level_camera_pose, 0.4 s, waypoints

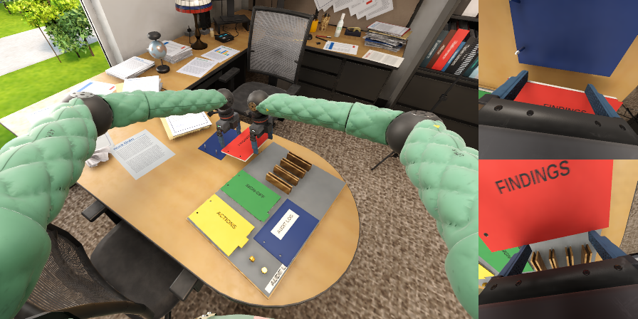R 110 686 701, 16 98 -13, 61 0 79, 110. L -39 716 764, 13 98 -11, 61 1 79, 110. Base. Head 2 48. Camera 783, 0 75 66, 100 0 0
R527672425516598487561500579110 L490679441513598489561501579110 B500500500 E500500

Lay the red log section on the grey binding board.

R543669413524595479566500575110 L511681429524595479566500575110 E498495
